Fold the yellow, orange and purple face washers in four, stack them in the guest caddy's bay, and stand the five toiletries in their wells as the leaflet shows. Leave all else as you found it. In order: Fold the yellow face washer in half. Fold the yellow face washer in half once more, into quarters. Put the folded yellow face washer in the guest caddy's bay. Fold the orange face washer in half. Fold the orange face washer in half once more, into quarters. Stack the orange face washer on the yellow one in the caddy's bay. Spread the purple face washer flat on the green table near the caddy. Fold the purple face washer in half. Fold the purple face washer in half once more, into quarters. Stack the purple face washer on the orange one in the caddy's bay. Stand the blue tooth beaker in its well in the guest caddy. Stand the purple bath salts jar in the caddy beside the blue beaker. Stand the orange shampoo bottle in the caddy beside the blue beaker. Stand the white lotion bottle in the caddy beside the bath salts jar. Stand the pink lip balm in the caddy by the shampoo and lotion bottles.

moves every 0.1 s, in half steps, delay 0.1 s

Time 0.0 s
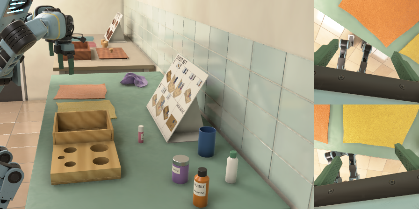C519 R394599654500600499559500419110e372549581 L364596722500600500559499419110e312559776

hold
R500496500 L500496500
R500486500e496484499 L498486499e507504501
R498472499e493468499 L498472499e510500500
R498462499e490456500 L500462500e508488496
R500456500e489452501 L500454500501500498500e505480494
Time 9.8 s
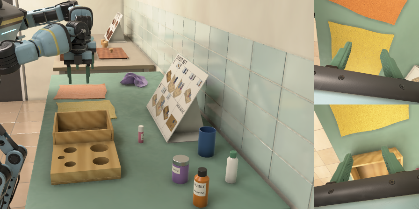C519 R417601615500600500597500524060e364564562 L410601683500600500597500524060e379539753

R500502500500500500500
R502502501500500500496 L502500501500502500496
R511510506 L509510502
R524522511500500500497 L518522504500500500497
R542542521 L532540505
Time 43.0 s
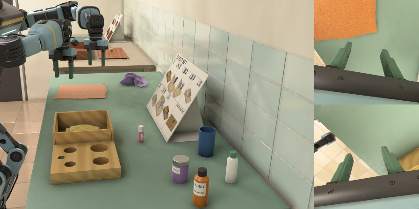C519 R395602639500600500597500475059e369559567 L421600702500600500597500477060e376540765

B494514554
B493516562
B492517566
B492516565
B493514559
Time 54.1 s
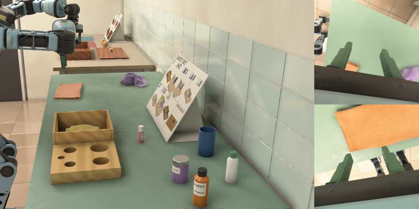C519 R370616737500600500514500401054e392566663 L369596807501600500593500537059e295539830

R524576534e485530522
R517570526
R508562519
R503554512
R501544508
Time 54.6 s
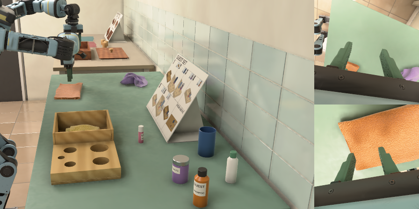C519 R375635745500600499514499401048e388575669 L369596807501600500593500537059e295539830

R499534504
R500522503
R499510502
hold
hold
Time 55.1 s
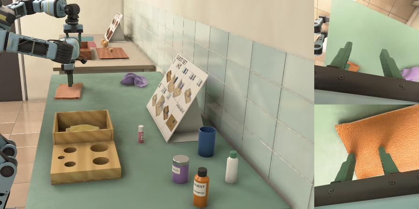C519 R375641746500600500514500401048e386579670 L369596807501600500593500537059e295539830

hold
hold
R500504500
R500510500
R500512500
R500512500500500500490
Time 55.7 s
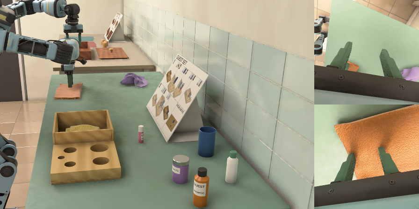C519 R375643746500600500514500401048e386580670 L369596807501600500593500537059e295539830

R501510496
R502506491500500500490
R503506490500500500490
R503508487500500500490
R503506487500500500490
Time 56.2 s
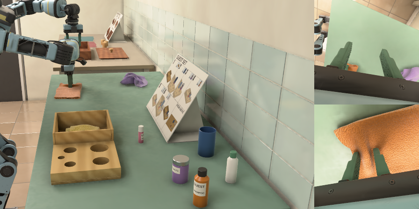C519 R375643744500600501514501401027e386580669 L369596807501600500593500537059e295539830

R503506487497500500490
R503506490497500500491
R503506490497500500491
R502506491500500500494
R502508491500500500494
